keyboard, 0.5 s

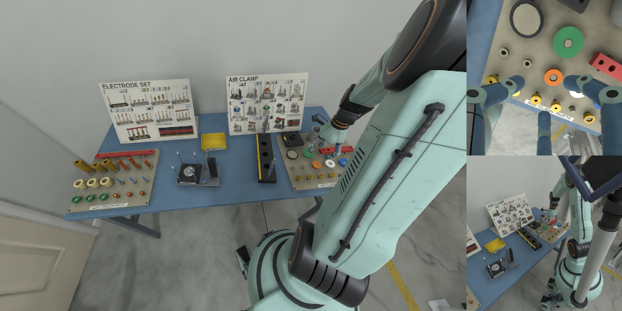R 374 532 409, 0 100 0, 100 0 5, 54, tips 0 -35 147, 30 18 147, -31 18 147. Base. Head -24 54. Camera 1520, 0 81 58, 100 0 0

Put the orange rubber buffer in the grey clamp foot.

> d25 f47 s4 q1
